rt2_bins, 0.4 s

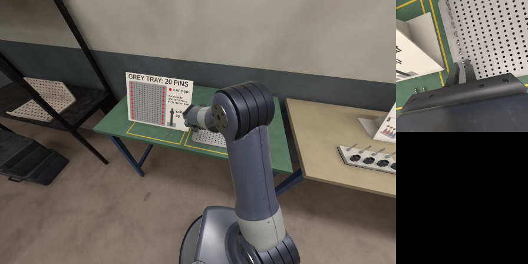R 538 304 64, 47 0 -88, 1 -100 0, 16. Base. Camera 16 174 665, 62 16 -77, 25 -97 0

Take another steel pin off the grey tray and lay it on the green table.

0 129 128 126 127 119 128 217 128 128 128
